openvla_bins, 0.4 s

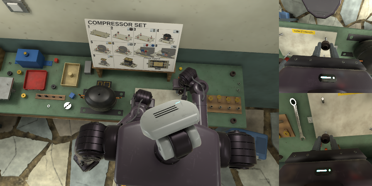R 224 -10 1329, 0 32 95, -100 -5 2, 29. L 17 80 1289, 0 28 96, -100 -6 2, 28. Base. Camera 1339, 0 -32 -95

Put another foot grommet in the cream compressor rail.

128 128 128 128 128 128 59 128 131 134 121 128 128 60 128 128 128
